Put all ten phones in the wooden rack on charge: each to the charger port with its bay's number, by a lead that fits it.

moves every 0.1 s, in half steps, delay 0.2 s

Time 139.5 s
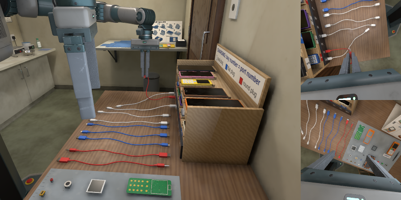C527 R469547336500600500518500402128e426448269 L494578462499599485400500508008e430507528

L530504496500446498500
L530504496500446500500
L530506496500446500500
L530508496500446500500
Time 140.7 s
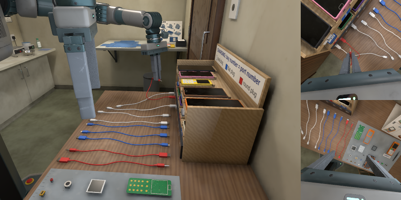C527 R469546336500600500518500402128e426447269 L510582460510599490429500429008e435508520

L532510498500446498500
L532510496500446498500
L532512496500446500500
L530512496500450500500
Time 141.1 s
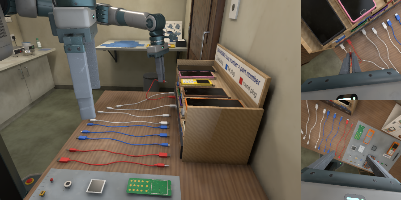C527 R469547336500600500518500402128e426447269 L515583460513599493453500412008e438509516

L528510496500454498500e519504461
L524508498500462498500
L518506497500470498500
L516504499
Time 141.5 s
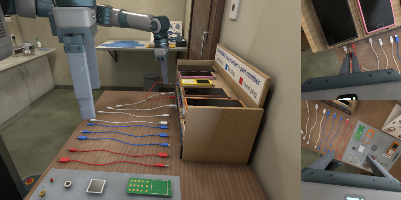C527 R469547336500600500518500402128e426447269 L520586459514599497479500402008e441511510

L514502499
L514502501
L512500501
hold
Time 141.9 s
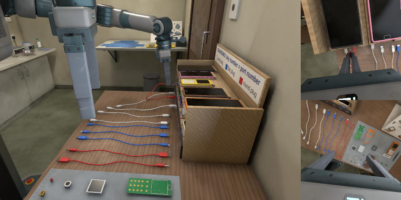C527 R469547336500600500518500402128e426447269 L523587458515599499491500400008e442511507

hold
hold
hold
hold
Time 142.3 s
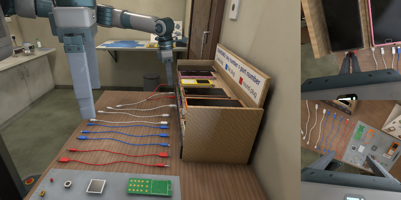C527 R469547336500600500518500402128e426447269 L525587458515599499492500400008e443511505

L498496502
L498494504
hold
L498494504
hold
L500496502
hold
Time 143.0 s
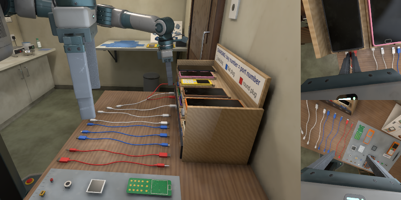C527 R469547336500600500518500402128e426447269 L525587459515599499491500400008e443511505

hold
L500498502
L500498502
L502498500
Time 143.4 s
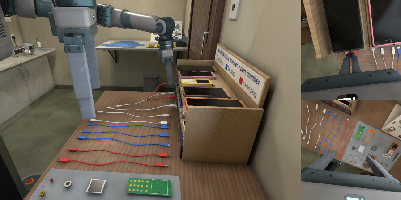C527 R469547336500600500518500402128e426447269 L526586459515599499491500400008e443511505

hold
L502498500
L502498500
L502498502
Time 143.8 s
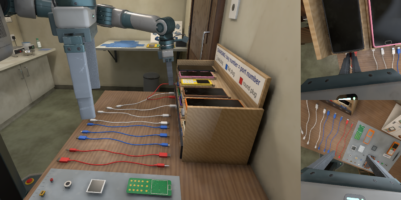C527 R469547336500600500518500402128e426447269 L526586459515599499492500400008e443511504

L502498502
L502498502
L504498500
hold
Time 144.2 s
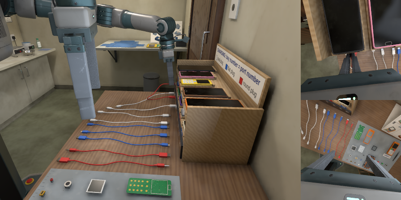C527 R469547336500600500518500402128e426447269 L527587459515599499491500400008e443511504

hold
L502498502
hold
L502496502
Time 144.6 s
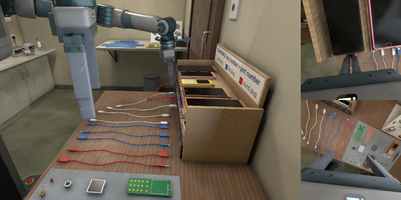C527 R469547336500600500518500402128e426447269 L527587458515599499491500400008e444511503

L502496502
L504496502
hold
L504498500
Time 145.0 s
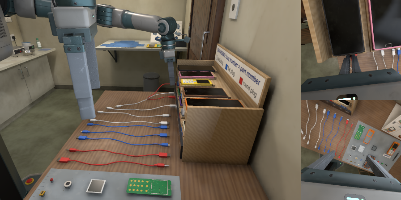C527 R469547336500600500518500402128e426447269 L528587459514599499491500400008e444511502

L504498500
L506498500
L506496502
L506496502
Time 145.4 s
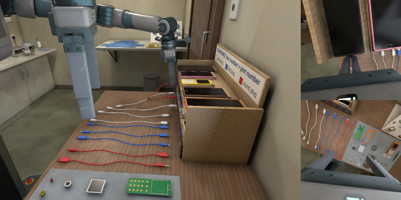C527 R469546336500600500518500402128e426447269 L528587458514599499491500400008e444511502

L508496503
hold
hold
L506496502
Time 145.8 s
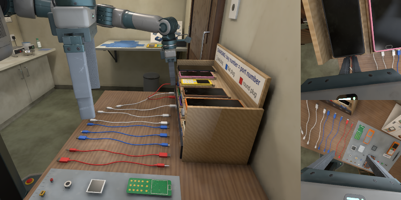C527 R469546336500600500518500402128e426447269 L529587458514599499491500400008e445511501

L506496502
hold
L506496502
hold
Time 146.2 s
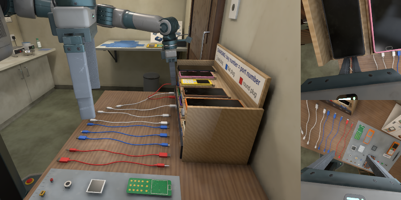C527 R469547336500600500518500402128e426447269 L529587458514599499491500400008e445511500

L508496503
hold
L510496501
L498500502500500500500
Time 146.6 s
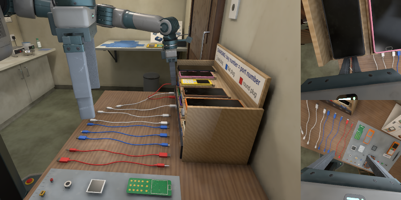C527 R469546336500600500518500402128e426447269 L529587458513599499491500400008e445511500

hold
hold
L498498502
hold
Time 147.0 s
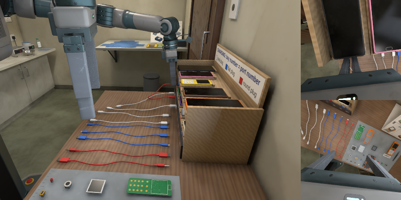C527 R469547336500600500518500402128e426447269 L529587458513599499491500400008e445511499

hold
hold
L496498502
hold
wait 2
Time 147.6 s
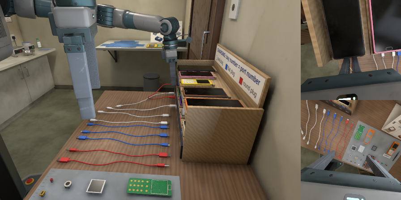C527 R469547336500600500518500402128e426447269 L529587458513599499491500400008e445511500

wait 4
L496498502
hold
L494498502
hold
hold
hold
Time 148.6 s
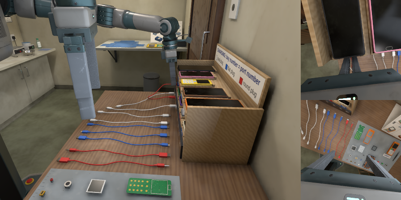C527 R469547336500600500518500402128e426447269 L529587458513599499491500400008e445511500

L494498502500500500516
hold
hold
hold
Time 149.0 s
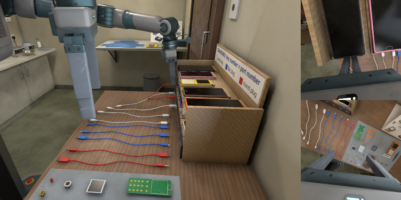C527 R469547336500600500518500402128e426447269 L529587458514599499491500400022e445511501

L498498502
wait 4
L488480503
L476462502
L461450491498500496500
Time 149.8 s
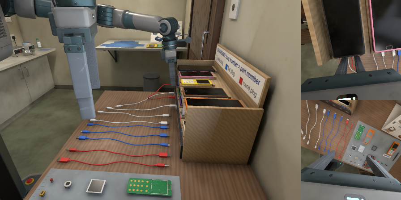C527 R469547336500600500518500402128e426447269 L529587459514599499491500400024e445511501

L450448474499500492500
L444452448499500488500
L442458421499500484500e495484518
L447470404499500484500
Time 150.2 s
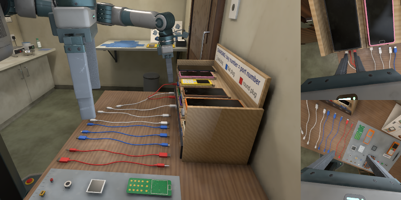C527 R469547336500600500518500402128e426447269 L524581457515599499492500400024e443508506

L454484398499500484500
L460502397497500486500
L464518397497500488500
L468532395497500488500
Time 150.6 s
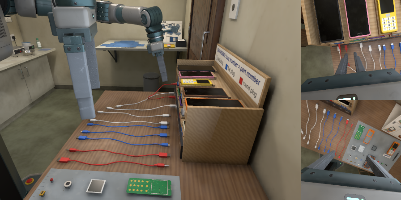C527 R469547336500600500518500402128e426447269 L516576444524597499492501400024e442506508

L474540394499500488500e519532437
L480548392499502488500
L490552395499502488500
L497558404499500488500
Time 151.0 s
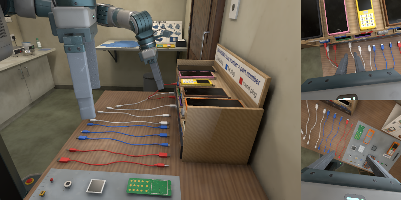C527 R469547336500600500518500402128e426447269 L512580428531595498492501400024e444511501

L507562412499500488500
L512564425
L513564437498500494500e505540430
L512558451
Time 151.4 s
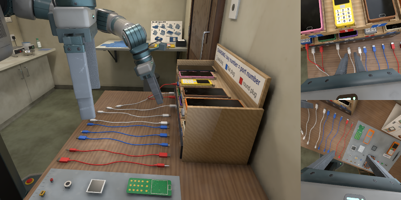C527 R469547336500600500518500402128e426447269 L511589412536593498492501400024e447517489

L507550464498500496500
L503532480
hold
hold
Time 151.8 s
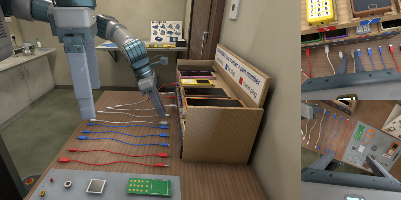C527 R469547336500600500518500402128e426447269 L513598403539592498492501400024e447523480

L498500500
hold
hold
hold
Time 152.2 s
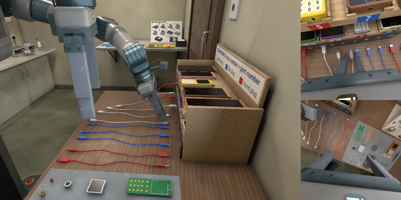C527 R469547336500600500518500402128e426447269 L513601402539592497492501400024e447524479

hold
hold
L500496500
hold
hold
L498498502
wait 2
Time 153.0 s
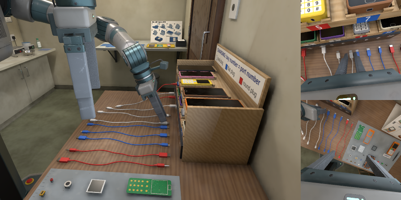C527 R469547336500600500518500402128e426447269 L514601402539592497492501400024e447524478

hold
L498502502
L498506502
L498508504500498500500
L498510504
L498510504
L498510502
